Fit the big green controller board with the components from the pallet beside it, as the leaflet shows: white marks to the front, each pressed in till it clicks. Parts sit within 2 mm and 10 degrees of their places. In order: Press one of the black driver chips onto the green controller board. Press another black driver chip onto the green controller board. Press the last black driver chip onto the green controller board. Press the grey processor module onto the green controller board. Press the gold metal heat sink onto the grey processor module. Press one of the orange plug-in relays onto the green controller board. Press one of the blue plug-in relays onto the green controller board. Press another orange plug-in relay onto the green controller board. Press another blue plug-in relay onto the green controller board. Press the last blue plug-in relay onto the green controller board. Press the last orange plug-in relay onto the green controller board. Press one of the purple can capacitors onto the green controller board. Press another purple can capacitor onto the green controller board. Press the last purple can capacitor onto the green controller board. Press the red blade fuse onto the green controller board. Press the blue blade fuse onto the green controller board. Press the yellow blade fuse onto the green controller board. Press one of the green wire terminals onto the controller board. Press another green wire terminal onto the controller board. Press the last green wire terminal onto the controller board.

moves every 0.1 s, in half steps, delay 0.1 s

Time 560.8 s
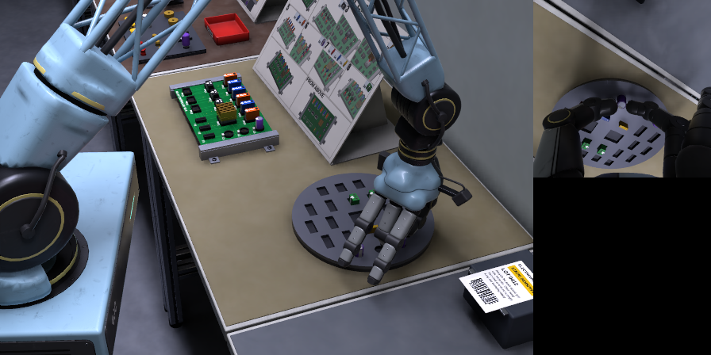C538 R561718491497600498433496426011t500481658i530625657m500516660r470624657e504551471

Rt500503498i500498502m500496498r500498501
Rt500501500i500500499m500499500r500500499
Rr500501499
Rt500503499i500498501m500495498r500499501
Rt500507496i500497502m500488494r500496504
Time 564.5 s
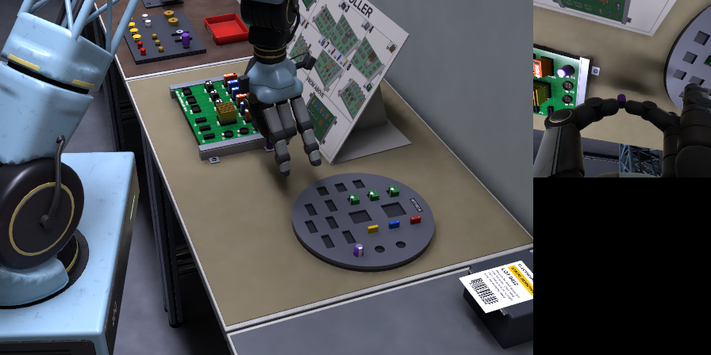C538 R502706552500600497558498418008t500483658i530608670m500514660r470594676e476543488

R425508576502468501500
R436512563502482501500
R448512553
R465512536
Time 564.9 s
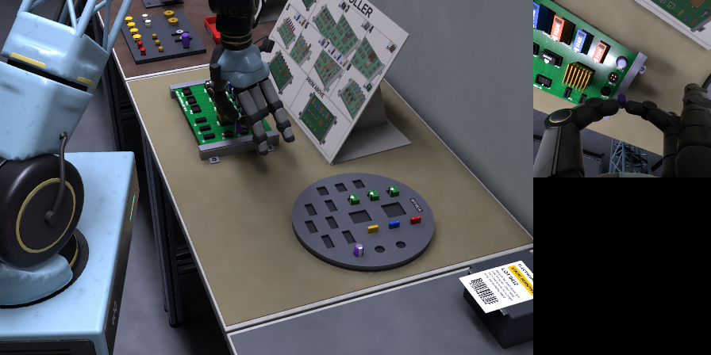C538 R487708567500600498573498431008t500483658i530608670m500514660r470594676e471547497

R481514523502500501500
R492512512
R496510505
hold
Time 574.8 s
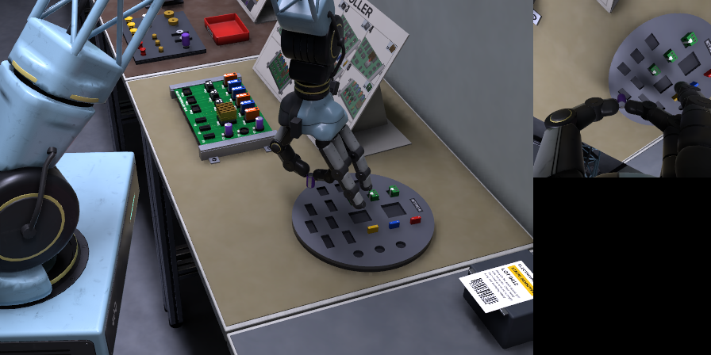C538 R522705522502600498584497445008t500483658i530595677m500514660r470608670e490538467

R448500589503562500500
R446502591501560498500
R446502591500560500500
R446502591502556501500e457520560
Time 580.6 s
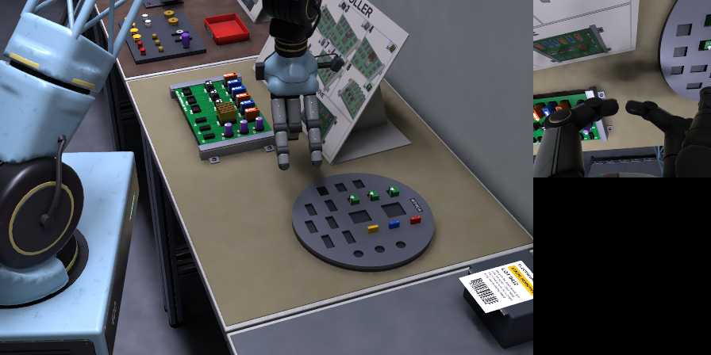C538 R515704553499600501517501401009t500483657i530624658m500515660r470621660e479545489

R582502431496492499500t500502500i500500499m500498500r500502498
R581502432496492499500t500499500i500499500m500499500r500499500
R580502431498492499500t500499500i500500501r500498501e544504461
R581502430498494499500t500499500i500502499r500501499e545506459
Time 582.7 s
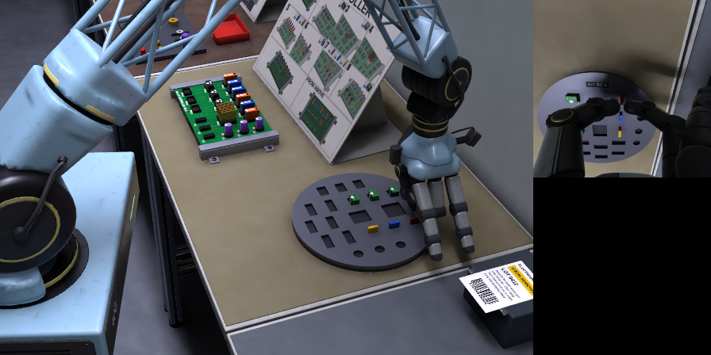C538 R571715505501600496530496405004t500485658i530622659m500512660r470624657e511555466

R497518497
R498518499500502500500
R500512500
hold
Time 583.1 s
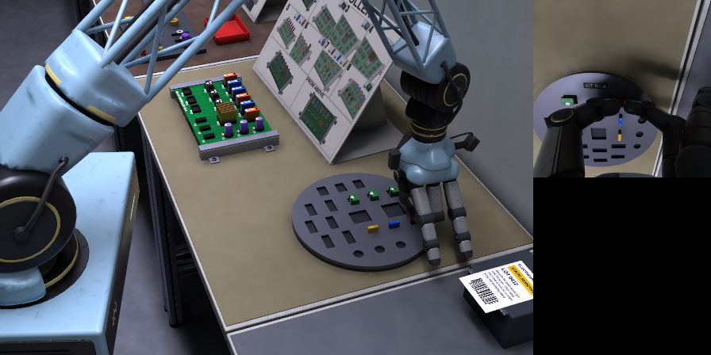C538 R570718505501600496529496404004t500485658i530622659m500512660r470624657e512557467

hold
hold
Rt500501500i500502498m500498500
Rt500505500m500495500
hold
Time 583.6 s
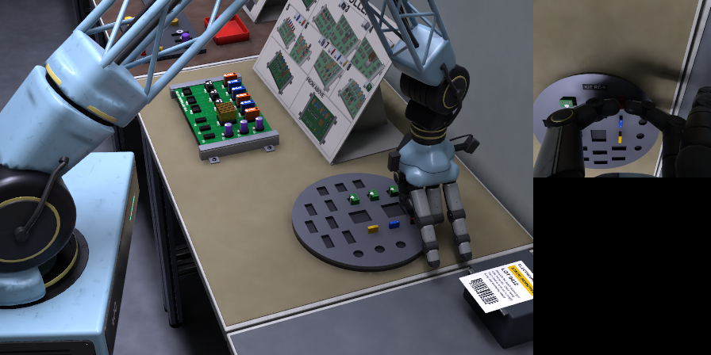C538 R570719505501600496529496404004t500485658i530622659m500512660r470624657e512557467

Rm500496500
Rt500500499m500499499
R498494499t500501498i500501499m500495497r500497502
R498486499t500502498i500496503m500494496r500493506
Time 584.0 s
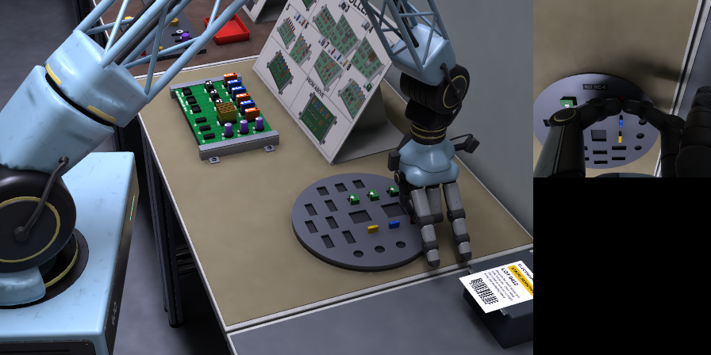C538 R570718505501600496529496404000t500488658i530621660m500510661r470624657e512557467

R500476500t500503498i500493506r500493506
R500470500i500492506r500492506
R500470500i500494504r500492506e493482484
R498474499i500495503r500492506e495486485
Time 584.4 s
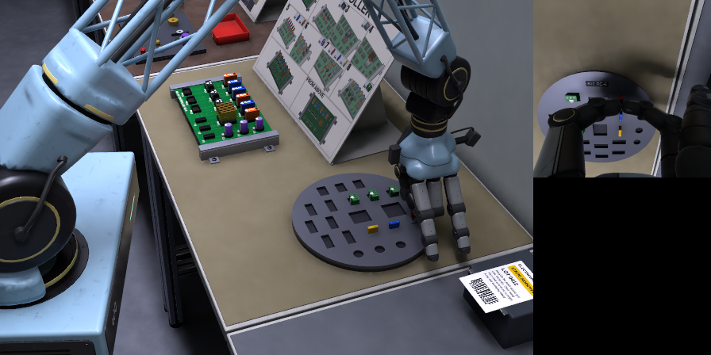C538 R570714505501600496529496404000t500487658i530614666m500509660r470617663e510554466

R500484497i500494504r500492505e496492492
R501492498i500493504r500492505e498496496
Ri500493504r500492505e498498499
R500498500i500496502r500492505
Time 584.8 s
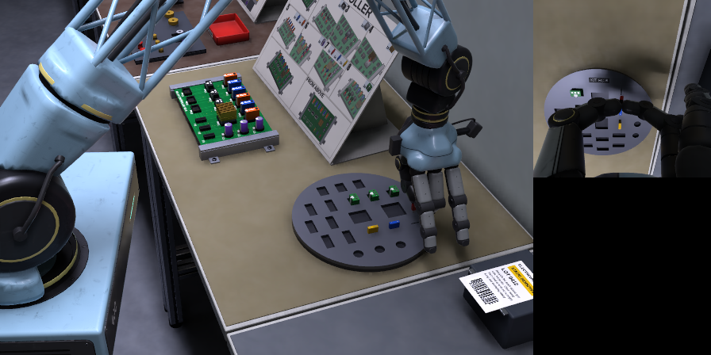C538 R570710505501600496529496404000t500487658i530606671m500509660r470607670e509552464

Ri500496502r500492504
Ri500496502r500495502
R497498500
R484490510i500496502r500497501
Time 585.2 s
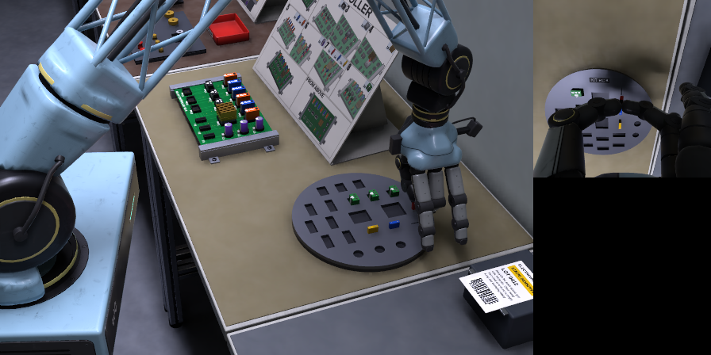C538 R570710505501600496529496404000t500487658i530601674m500509660r470598675e509552464

R465484523
R442486537
R425492549502498501500
R417494555
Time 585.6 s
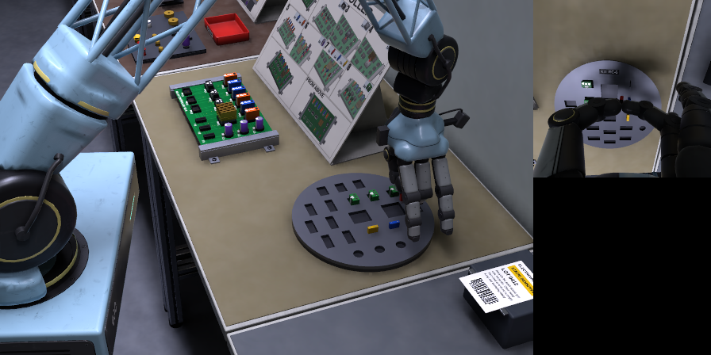C538 R563708510501600496529496404000t500487658i530597676m500509660r470596676e504549467

R411496556502498501500
R408498556503498503500
R412496557
R411496556503498503500
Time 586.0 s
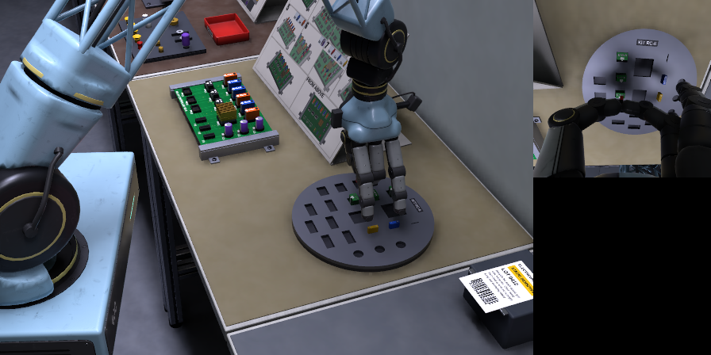C538 R544707522500600498530498405000t500487658i530597676m500509660r470595676e495545473

R408498556503498503500e465490523
R410498557504498501500e465492523
R411500556
R411500556503498503500
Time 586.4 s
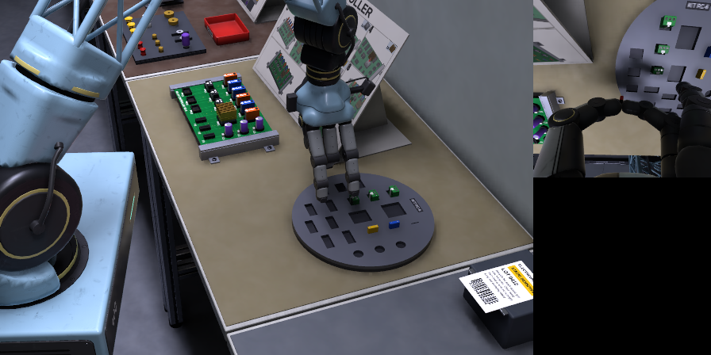C538 R525706535500600500532501405000t500487658i530597676m500509660r470595676e486543479

R412502557503498503500
R411502556503498503500
R410502557503498503500
R411502556504498501500
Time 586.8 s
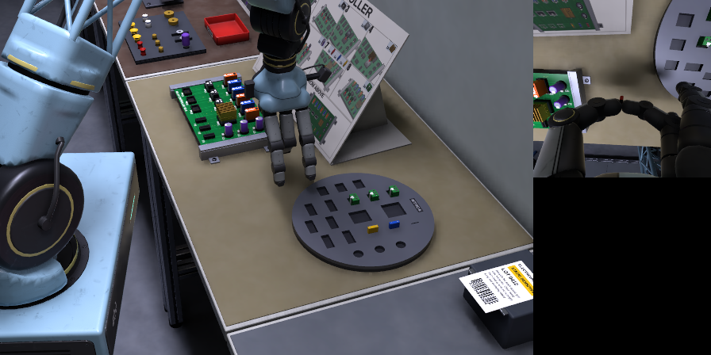C538 R505707547498600502533503406000t500487658i530597676m500509660r470595676e477542486

R414504555e461504530
R417504555502498501500
R423506553
R433510545502500501500
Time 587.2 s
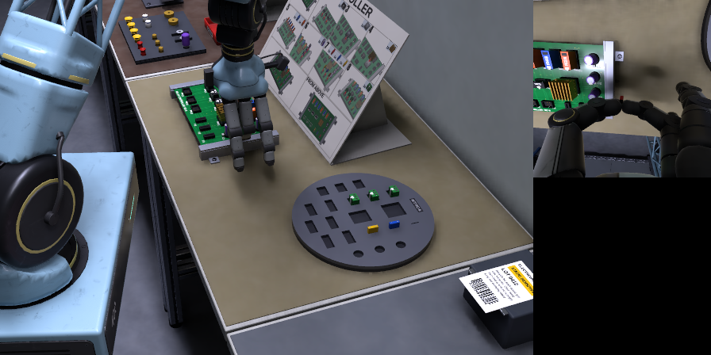C538 R487707559498600504534504406000t500487658i530597676m500509660r470595676e468543494

R445512534
R463514521
R478514513
R491512508
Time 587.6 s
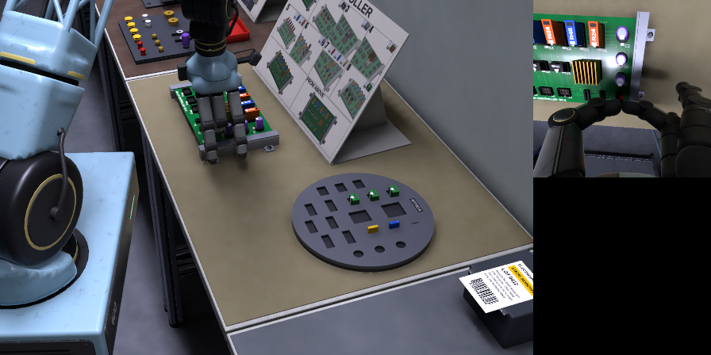C538 R474710567497600504534505406000t500487658i530597676m500509660r470595676e461546500

R496508502
hold
hold
R500500500
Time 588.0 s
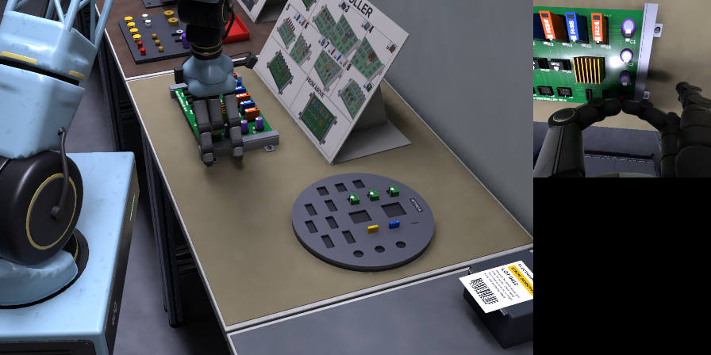C538 R473712568497600504534505406000t500487658i530597676m500509660r470595676e461547502

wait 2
R500502500502500501500
R501504498504500501500
R501506498
R500506500
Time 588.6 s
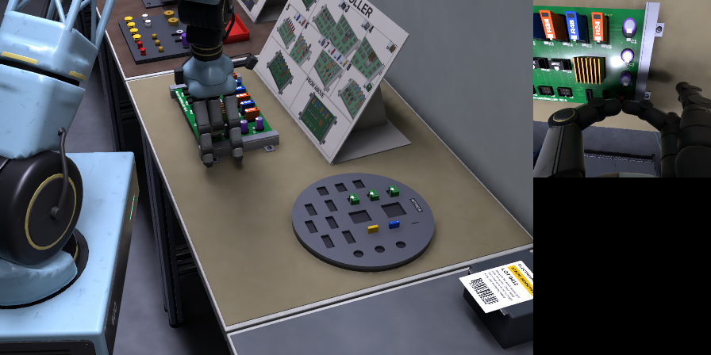C538 R473713569497600506534507406000t500487658i530597676m500509660r470595676e462547501

R500508500
R500512497
R500514497
R500514497t500504498i500499500m500496499
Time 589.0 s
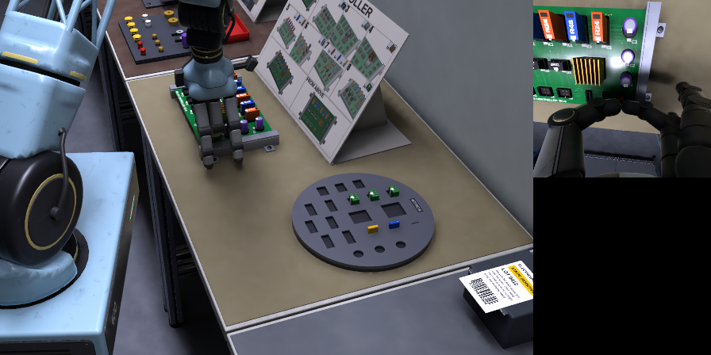C538 R473714569497600507534507406000t500487658i530597676m500509659r470595676e462548502

R500514500
R498514499
R501512498i500499500m500495498
hold
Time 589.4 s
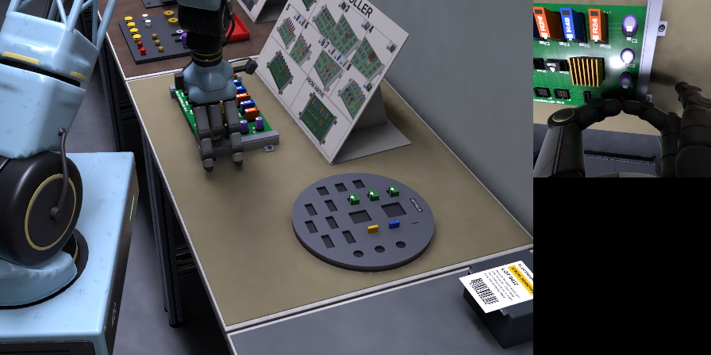C538 R473715569497600507534507406000t500487657i530596676m500510660r470595676e462549503

hold
R501504498t500502500m500497499
R501498498t500500501i500501500m500499500
R501496498t500499500m500501500
R501494498
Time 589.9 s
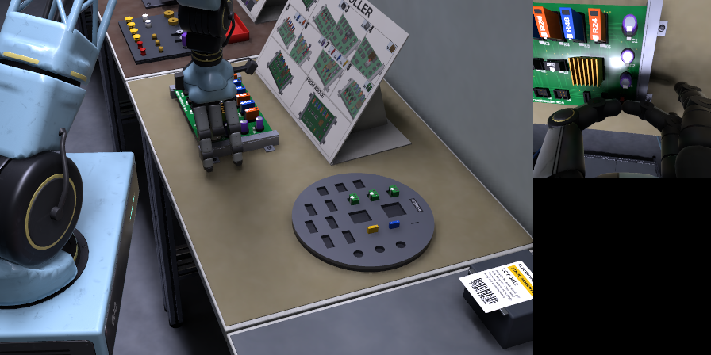C538 R473715569497600506534507406000t500487657i530596676m500510660r470595676e462549503

R500492500
R500488500i500501499r500502499
R500482500i500514492m500502500r500514493
R504478495t500499501i500519489r500520489
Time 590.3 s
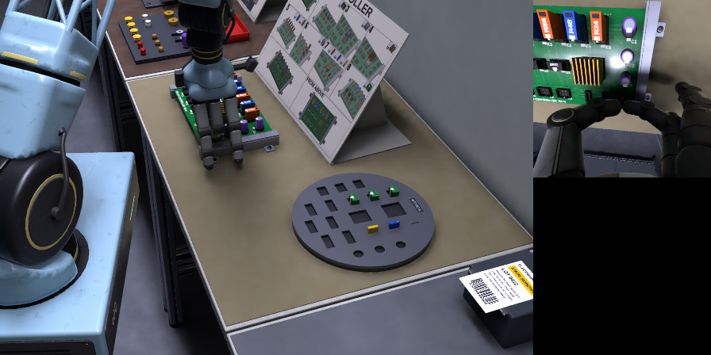C538 R473713569497600506534507406001t500486657i530596676m500511660r470595676e462548502

R522480480i500520488r500519488
R548484462i500516489r500515489
R569490446497500500500i500511492r500511491e547488464
R580494440
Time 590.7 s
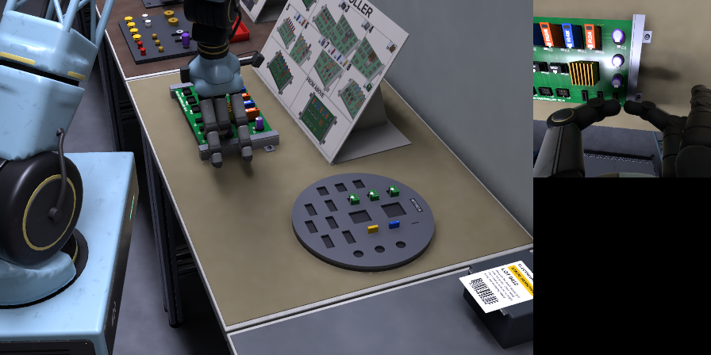C538 R478709564497600506534507406003t500486657i530618663m500513660r470616664e464544497

R584498435497502500500i500503497r500504496
R584500435497502497500i500503497r500502498
R586500436497502497500
R586500436496502499500i500504496r500501499
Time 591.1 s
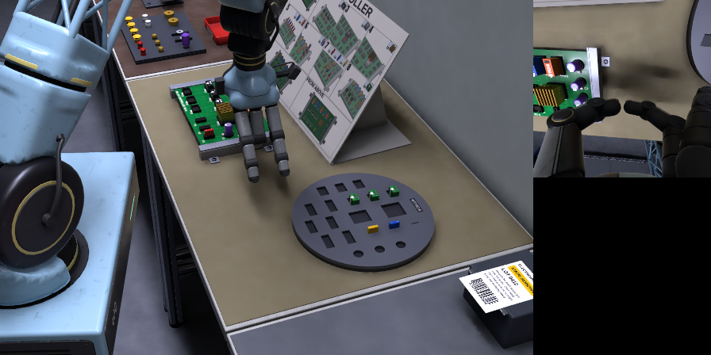C538 R496709551498600504533505406003t500486657i530622660m500513660r470623658e474542489

R587500435496502499500
R586500436496502499500
R586500436494502498500
R587502435494502498500i500505496e540504468
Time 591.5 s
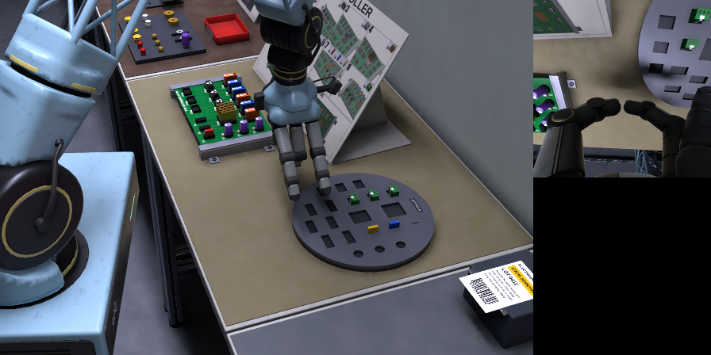C538 R515709537498600502532502405003t500486657i530622660m500513660r470624657e483542482

R587504435497502497500
R587504435497502497500i500503497
R586502436497502497500
R584504438497502497500
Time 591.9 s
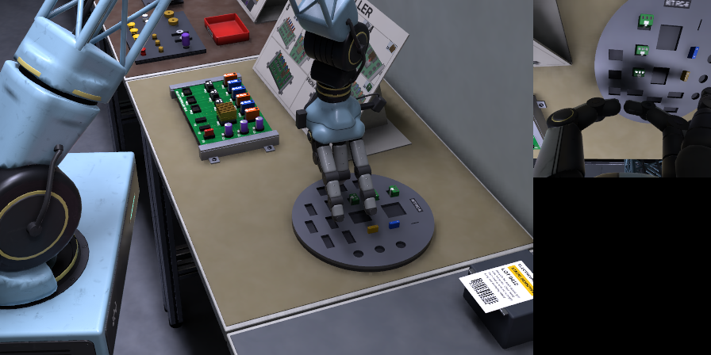C538 R534709522500600499530499405003t500486657i530625656m500513660r470624657e492544475

R583506436497502497500
R579508441
R567510449
R553512459e534516476
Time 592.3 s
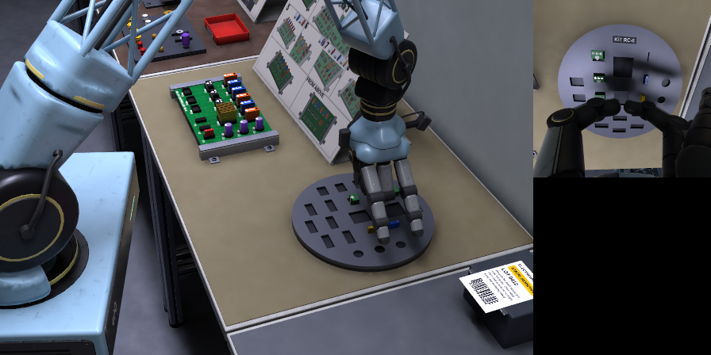C538 R551711509501600497529497404003t500486657i530625656m500513660r470624657e500546468

R533516473e526516485
R519516484498500499500e518514497
R509512492e510510503
R504510498
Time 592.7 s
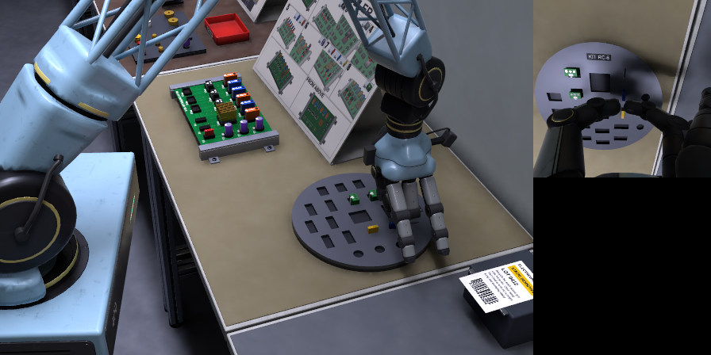C538 R560714503501600497530497405003t500486657i530625656m500513660r470624657e506550464

hold
hold
hold
hold
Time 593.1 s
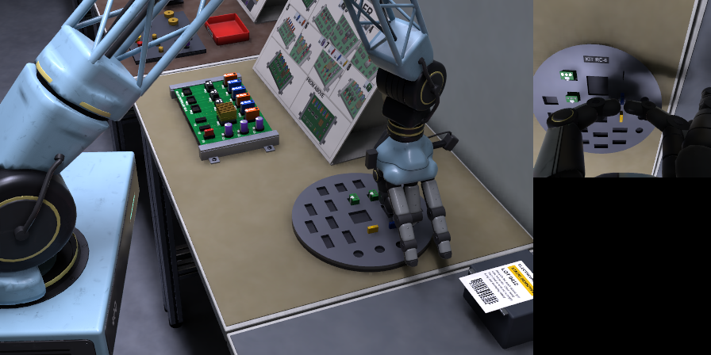C538 R560715502501600496529496405003t500486657i530625656m500513660r470624657e507551465

R500510497500502500500
R500520497
R501518498
R500510500
